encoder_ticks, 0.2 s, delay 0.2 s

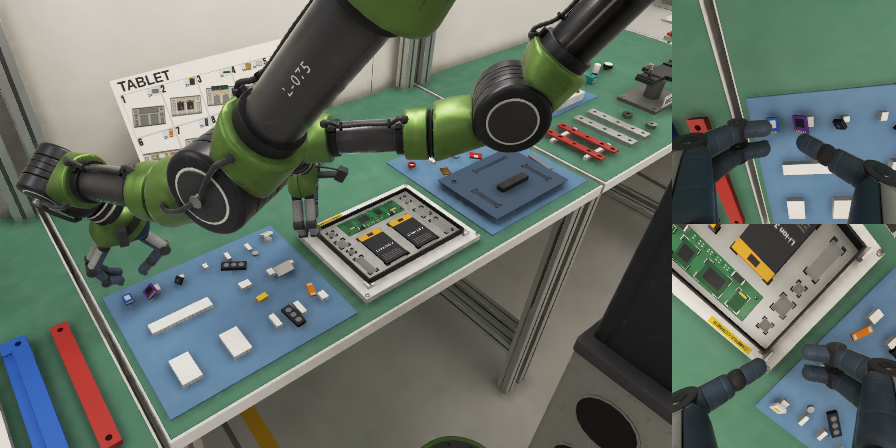R joints -43 24 57 -38 -86 -95, 482 61 54, -15 -10 -98, -75 66 5, 33, tips 0 -25 129, 12 24 130, -12 24 130. L joints 25 28 49 29 -100 53, 556 393 49, 1 5 -100, -20 -98 -5, 24, tips 0 21 129, 12 -20 131, -12 -20 131. Torso joints 814. Base. Camera -180 516 722, 61 -47 -64, -60 -80 2
1562,2317,2692,1612,1067,966,33,0,-25,129,12,24,130,-12,24,130,2335,2370,2606,2382,909,2649,24,0,21,129,12,-20,131,-12,-20,131,814,0,0,2048

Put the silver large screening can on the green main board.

1438,2358,2591,1540,1217,858,33,0,-25,129,12,24,130,-12,24,130,2381,2383,2554,2434,963,2696,23,0,21,130,12,-20,131,-12,-19,130,814,0,0,2048
